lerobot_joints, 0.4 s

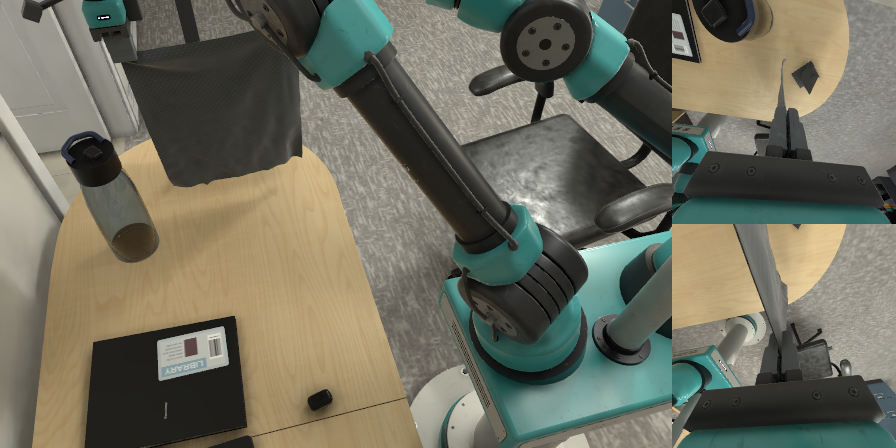R joints -59 73 30 -11 88 150, 520 422 367, 6 9 -99, 100 -1 6, 2. L joints 29 25 67 -18 79 63, 516 701 377, 0 0 -100, 100 0 0, 2. Camera -286 546 862, 60 -15 -78, -24 -97 0
{"right_j1.pos": -59.0, "right_j2.pos": 73.0, "right_j3.pos": 29.9, "right_j4.pos": -10.7, "right_j5.pos": 87.9, "right_j6.pos": 150.1, "right_grip.pos": 2, "left_j1.pos": 29.3, "left_j2.pos": 25.1, "left_j3.pos": 66.9, "left_j4.pos": -18.0, "left_j5.pos": 78.6, "left_j6.pos": 62.7, "left_grip.pos": 2}

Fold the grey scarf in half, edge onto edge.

{"right_j1.pos": -59.0, "right_j2.pos": 73.1, "right_j3.pos": 29.8, "right_j4.pos": -10.7, "right_j5.pos": 87.8, "right_j6.pos": 150.1, "right_grip.pos": 0, "left_j1.pos": 29.3, "left_j2.pos": 25.0, "left_j3.pos": 67.0, "left_j4.pos": -18.0, "left_j5.pos": 78.5, "left_j6.pos": 62.7, "left_grip.pos": 0}
